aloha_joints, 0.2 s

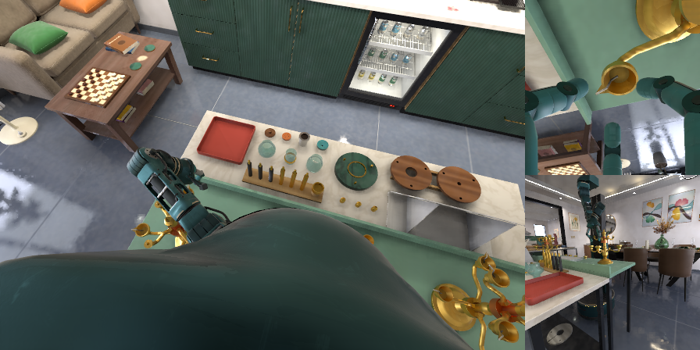R joints -62 26 76 -35 -105 -80, 340 378 974, 0 15 -99, -71 70 11, 54, tips 0 -36 152, 31 18 153, -31 18 152. Torso joints 844. Base. Camera 91 18 1719, 44 13 -89, 28 -96 0
[-1.079, 0.461, 1.325, -0.616, -1.830, -1.394, 0.37, 0.000, -0.036, 0.152, 0.031, 0.018, 0.153, -0.031, 0.018, 0.152, 0.844, 0.000, 0.000, 0.000]

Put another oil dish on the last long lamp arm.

[-1.026, 0.406, 1.456, -0.569, -1.861, -1.318, 0.37, 0.000, -0.036, 0.152, 0.030, 0.018, 0.153, -0.031, 0.017, 0.152, 0.844, 0.000, 0.000, 0.000]
